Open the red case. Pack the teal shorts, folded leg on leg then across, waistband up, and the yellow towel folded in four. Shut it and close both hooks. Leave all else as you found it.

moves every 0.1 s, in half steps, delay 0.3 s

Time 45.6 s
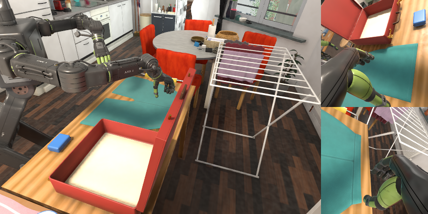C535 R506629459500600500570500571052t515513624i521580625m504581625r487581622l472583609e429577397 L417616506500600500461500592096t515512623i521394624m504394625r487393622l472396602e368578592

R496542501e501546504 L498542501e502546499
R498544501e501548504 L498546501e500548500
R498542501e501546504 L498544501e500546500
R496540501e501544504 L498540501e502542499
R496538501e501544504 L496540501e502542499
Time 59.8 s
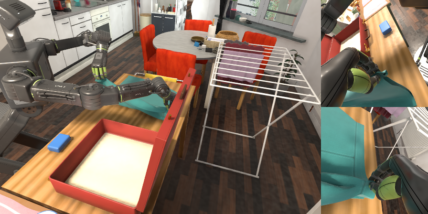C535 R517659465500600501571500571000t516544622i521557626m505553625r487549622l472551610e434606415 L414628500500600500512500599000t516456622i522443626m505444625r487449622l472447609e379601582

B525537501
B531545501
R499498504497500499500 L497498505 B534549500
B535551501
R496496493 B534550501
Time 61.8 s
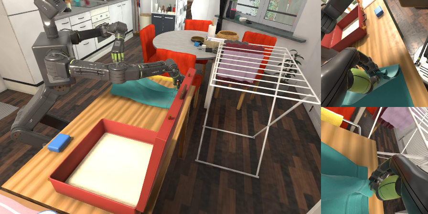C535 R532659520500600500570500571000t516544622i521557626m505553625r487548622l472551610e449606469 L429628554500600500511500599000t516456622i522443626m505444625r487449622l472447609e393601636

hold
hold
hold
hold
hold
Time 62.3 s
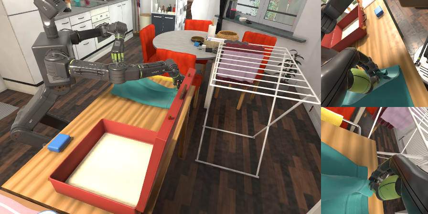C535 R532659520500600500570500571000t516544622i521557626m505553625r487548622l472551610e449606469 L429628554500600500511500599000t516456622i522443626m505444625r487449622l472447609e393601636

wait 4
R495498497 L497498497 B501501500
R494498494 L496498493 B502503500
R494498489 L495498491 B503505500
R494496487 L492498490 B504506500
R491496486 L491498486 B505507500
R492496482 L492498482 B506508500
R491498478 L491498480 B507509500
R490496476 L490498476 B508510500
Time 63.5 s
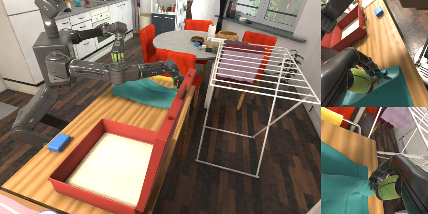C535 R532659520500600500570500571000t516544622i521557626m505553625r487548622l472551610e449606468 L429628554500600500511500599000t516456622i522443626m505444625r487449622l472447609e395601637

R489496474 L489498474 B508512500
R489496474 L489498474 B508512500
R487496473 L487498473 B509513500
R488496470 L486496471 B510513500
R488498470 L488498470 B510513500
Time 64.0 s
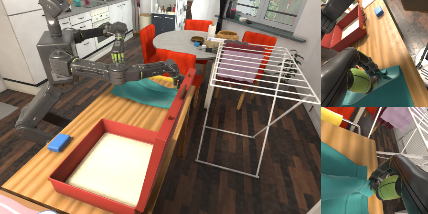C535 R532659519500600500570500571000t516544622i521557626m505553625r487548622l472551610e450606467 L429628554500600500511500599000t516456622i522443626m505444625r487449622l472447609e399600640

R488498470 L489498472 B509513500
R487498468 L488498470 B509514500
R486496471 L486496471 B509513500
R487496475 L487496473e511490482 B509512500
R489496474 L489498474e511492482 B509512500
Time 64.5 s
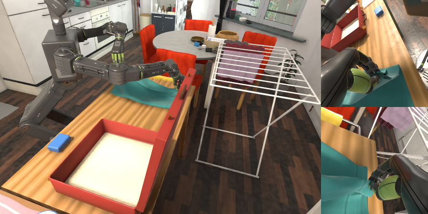C535 R532659520500600500570500571000t516545622i521557626m505553625r487548622l472551610e450607467 L429629554500600500511500599000t516456622i522443626m505444625r487449622l472447609e405599643

R491496473 L489498474e511496482 B508512500
R491496478 L491498478e509492482 B508511500
R489498480 L489498480e508494485 B507509500
R491496480 L490496482 B506508500
R493496485 L492496484 B505507500
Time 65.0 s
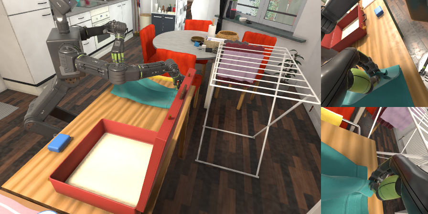C535 R532659520500600500571500571000t516545622i521557626m505553625r487548622l472551610e449606469 L429628554500600500511500599000t516456622i522443626m505444625r487449622l472447609e411597646

R494498487 L494498487 B504506500
R496496493 L496498493 B503504500
R494496496 L494498496 B502503500
hold
R497498499
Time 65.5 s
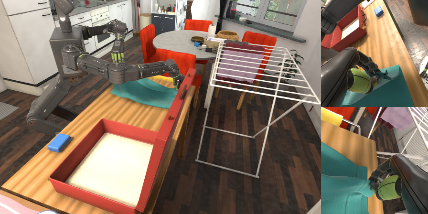C535 R532659520500600500570500571000t516545622i521557626m505553625r487548622l472551610e449607470 L429628554500600500511500599000t516456622i522443626m505444625r487449622l472447609e414596648

hold
hold
hold
hold
hold
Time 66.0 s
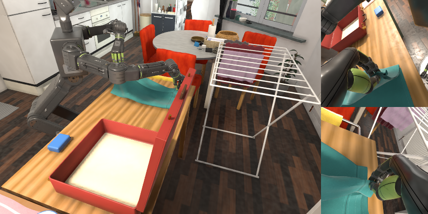C535 R532659520500600500570500571000t516545622i521557626m505553625r487548622l472551610e449607470 L429628554500600500511500599000t516456622i522443626m505444625r487449622l472447609e415596648

R499500503 L499506509
R499502503 L500514519
R498506507 L504524532
R499508509 L505530540
R501512508 L506534544
R501510508 L506534544
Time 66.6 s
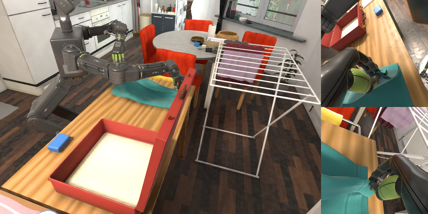C535 R533660520500600500570500571000t516545622i521557626m505553625r487548622l472551610e449607471 L429631557500600500511500599000t516456622i522443626m505444625r487449622l472447609e414597650

R501510508 L506536542
R500510506 L506536542
R500512506 L507536540
R498512507 L506540536
R498512507 L502544533e480524521
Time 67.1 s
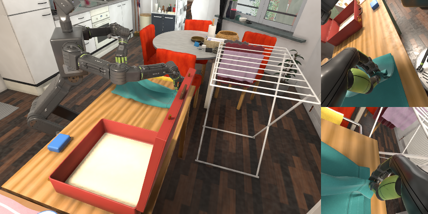C535 R533664522500600500570500571000t516545622i521557626m505553625r487548622l472551610e450609472 L432640568500600500511500599000t516456622i522443626m505444625r487449622l472447609e409605659

R500510506 L501546529e481522519
R500510506 L501546529e482522516
R499512504 L501546529
R499512504 L502546527
R499512504 L502548527
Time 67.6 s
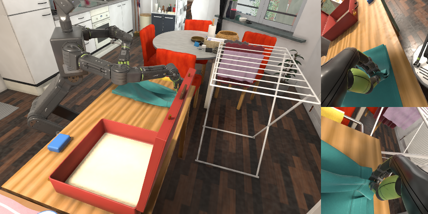C535 R534667524500600500570500571000t516545622i521557626m505553625r487548622l472551610e450610474 L433652577500600500512500599000t516456622i522443626m505444625r487449622l472447609e403612665

R500512506 L501550523
R500510506 L500550519
R499508504 L501540515
R499506503 L499528511
L498514507
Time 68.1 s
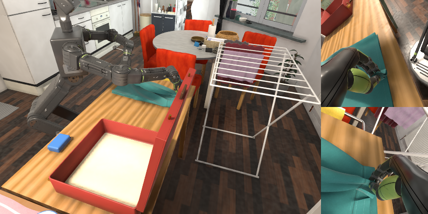C535 R534672525500600500570500571000t516545622i521557626m505553625r487548622l472551610e451613476 L434666583500600500511500599000t516456622i522443626m505444625r487449622l472447609e398619668

hold
hold
hold
R502498525t503524488i499482493m499495497r499505501l498504501 L506498523t503476488i498517493m499506497r500496501l499496501
R505498549t500494503i500508502m499518503r498524505l495521503 L511500547t499505503i499492503m499484503r499478505l496482503
R508498563t499457505i500536502m499543503r497546503l497543497 L514500561t499542505i499463502m499463503r499455502l497461499e478490522
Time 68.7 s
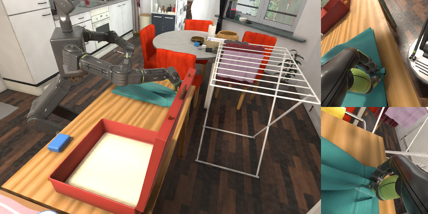C535 R534673525500600500570500571000t516545622i521557626m505553625r487548622l472551610e451614477 L435671585500600500512500599000t516456622i522443626m505444625r487449622l472447609e396623669

R507498561t499444501i500542499m500547500r500548498l502542493 L514500561t499555501i499460500m500460501r500455498l500461494
R507498559t500454497i500535496r502531495l504528491 L514502556t500545496i499461493m501468497r502472496
R507500554i500517496m500514497r503513496l503513494 L514502554i500481495m501474494r501486496l503490496
R507498554t500493498r502505498 L515498552t500507498i500492498m501484495l502493497
R504496551 L512498549m500498499r500497499l501493496
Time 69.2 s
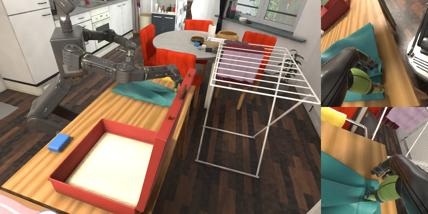C535 R536673537500600500570500571067t515509627i521589628m504592628r485592626l469591608e454614485 L438671596500600499511501599066t515491628i521411628m503410629r486407625l468410609e392621673

R504492545 L509492541m500506501l500494496
R504484537 L507486535m499506502
R502472525 L506474525l500499500
R501462516e506476517 L503464516
R500452506 L502452506m500501500
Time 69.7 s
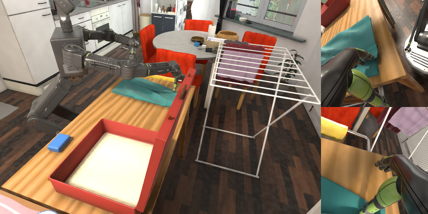C535 R539673551500600500570500571096t515487623i521606624m504606625r488607621l472604602e457614498 L441671610500600499511501599096t515512623i521394624m504390624r487393621l472398603e387621676

R496448501 L498448501l500499500e507472502
R495464497 L498464501
hold
hold
R498498501
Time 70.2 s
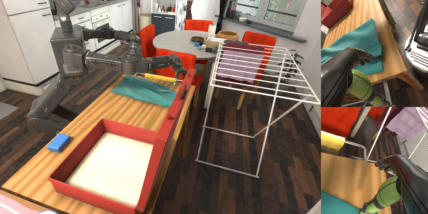C535 R540665555500600500570500571096t515488623i521606624m504606625r488607621l472604602e458609500 L443663613500600500512500599096t515512623i521394624m504393625r487393621l472397603e387616678

hold
L497498499
R497496499 L499498496
L499498496
hold
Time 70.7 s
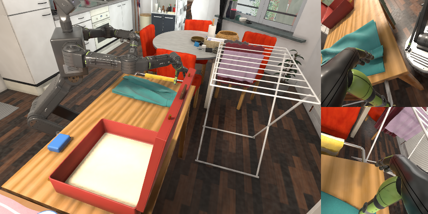C535 R539662555500600500570500571096t515488623i521606624m504606625r488607621l472604602e458608500 L443660614500600500512500599096t515512623i521394624m504394625r487393621l472397603e387615678

hold
R492494494503498497500 L499494492506502498500
R484492489508496493500 L499490484512502498500
R477488480515492489500 L501486470518504496500
R472486478518490486500 L501486464522504497500
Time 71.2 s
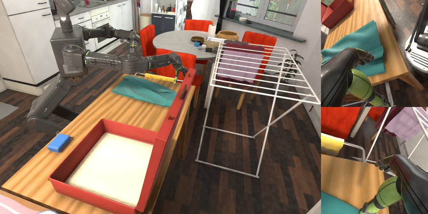C535 R540662555500600500570500571096t515488623i521606624m504606625r488607621l472604602e458608500 L443660613500600500512500599096t515512623i521394624m504394625r487393621l472397603e387615678

R470486478520490485500 L502486461524504496500
R470486480520488485500 L503484463524504496500
R470486478520488485500 L501484464526504496500
R470484478520488485500 L500486462523504494500
R470484480520488485500 L497492459520504496500
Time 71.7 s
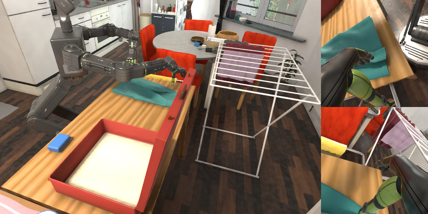C535 R534659550512598515563481575096t515488623i521606624m504606625r488607621l472604602e454611482 L444657606503598519515481597096t515512623i521394624m504394625r487393621l472397603e395610673

R472488478518490486500 L493500454516504497500
R474506464513494489500 L487514447
R478522452 L481524443e527504462
R483526455502498499500 L482522451
R489520466 L489514466500500500500
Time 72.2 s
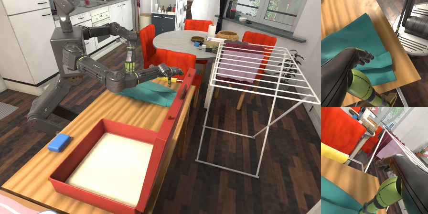C535 R527656545523591533551460576096t515488623i521606624m504606625r488607621l472604602e446617467 L444656595507593537517463591096t515512623i521394624m504394625r487393621l472397603e406604662

R492512484 L492508484
hold
hold
hold
hold
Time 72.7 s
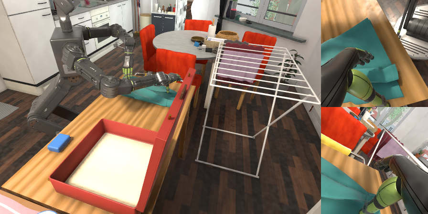C535 R524662535524591535550458575096t515488623i521606624m504606625r488607621l472604602e440621460 L441660585507593537517462591096t515512623i521394624m504394625r487393621l472397603e411605655

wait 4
R491502503 L499502503
R484506508 L499508503
R474512511 L497516503
R469516514e492496490 L497522503
R467520515 L497524505
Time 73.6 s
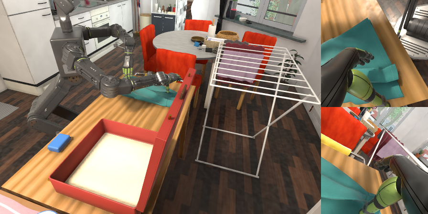C535 R524662536523591535550458575096t515488623i521606624m504606625r488607621l472604602e439621460 L441660585507593537517462591096t515512623i521394624m504394625r487393621l472397603e411606655

R469518514 L500522506
R477520514 L500516506
R487514511 L499512503
R494506506
L496500501
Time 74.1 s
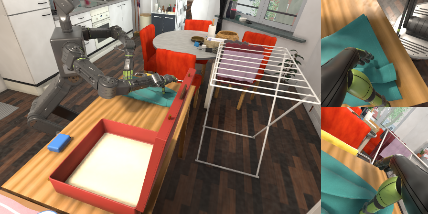C535 R517667539524591535550458575096t515488623i521606624m504606625r488607621l472604602e437621457 L441666586507593537517462591096t515512623i521394624m504394625r487393621l472397603e410609656

hold
hold
hold
hold
R499498503
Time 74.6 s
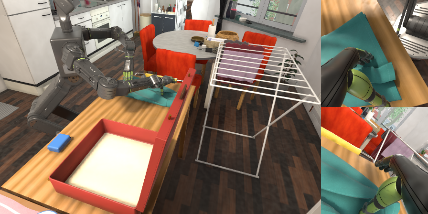C535 R515669540524591535550458576096t515488623i521606624m504606625r488607621l472604602e437621457 L441668586507593537517463591096t515512623i521394624m504394625r487393621l472397603e410610656

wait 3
R499498509 L500498506
R501498516 L502500514
R504496524 L503500522
R507496527 L505498528
R506496532 L506498530
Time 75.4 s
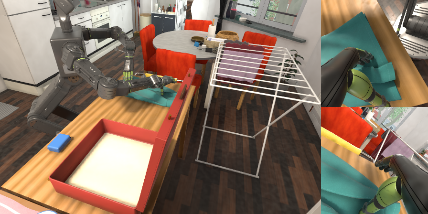C535 R515669541523591535550458576096t515488623i521606624m504606625r488607621l472604602e437622458 L442668587507593537517462591096t515512623i521394624m504394625r487393621l472397603e410610656

R506496532 L507498529
R506496532 L507498529
R506496530 L505498528
R506496532 L505498528
R506496532e518494523 L506498530
